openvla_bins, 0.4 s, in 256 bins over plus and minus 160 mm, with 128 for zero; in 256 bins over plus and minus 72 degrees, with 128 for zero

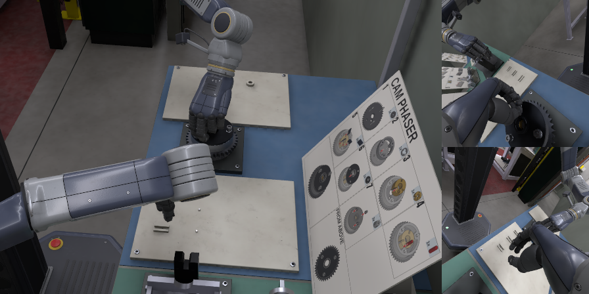R -96 110 877, -4 72 69, -28 -67 69, 10, tips 15 35 125, 23 59 125, 6 60 125, -10 40 66, -21 39 60. L -40 -32 1096, -3 73 69, 37 -63 69, 0, tips 17 -39 124, 24 -54 125, 5 -52 124, -10 -42 56, -22 -42 51. Base. Camera 802, 4 -72 -69

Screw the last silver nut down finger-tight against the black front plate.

128 128 128 128 128 128 28 128 128 128 128 128 128 128 128 128 128 128 128 128 128 128 128 128 129 127 152 151 0 127 128 127 128 128 128 128 128 128 128 127 127 128 128 128 128 128 128
